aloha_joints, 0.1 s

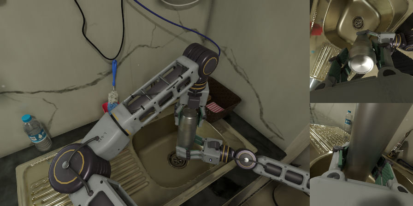R joints 62 5 -86 81 -69 8 -50, 516 350 92, 14 98 -15, 99 -14 1, 64. L joints 85 65 -64 106 95 -111 -132, 519 347 244, -1 -1 -100, 12 -99 1, 65. Torso joints 306. Camera 56 362 737, 71 17 -69, 24 -97 1
[1.490, 1.143, -1.117, 1.852, 1.651, -1.944, -2.303, 0.58, 1.087, 0.093, -1.507, 1.417, -1.212, 0.140, -0.865, 0.57, 0.306]

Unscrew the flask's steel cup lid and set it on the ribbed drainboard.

[1.488, 1.144, -1.114, 1.851, 1.652, -1.945, -2.182, 0.46, 1.093, 0.093, -1.512, 1.418, -1.212, 0.136, -0.859, 0.46, 0.306]
